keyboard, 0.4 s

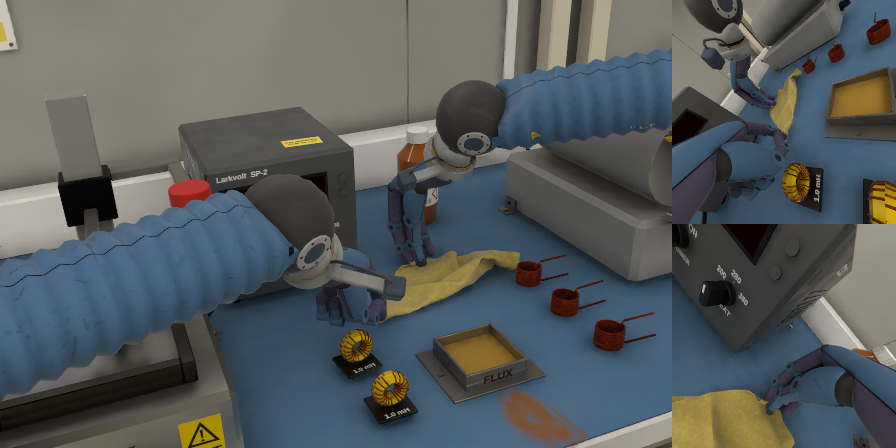R 89 447 833, 2 100 -3, -50 3 86, 0, tips 14 34 144, 24 43 143, 7 45 143, -11 42 138. L -7 454 629, 2 100 5, -32 6 -94, 0, tips 35 -90 107, 29 -118 143, 6 -31 68, -9 -29 62. Camera 463, -2 43 90, 100 5 0

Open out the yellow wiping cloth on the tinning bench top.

R> d10 r40 s11 i2 q4 j1 middle 0 -1 0 L> index 0 0 -1
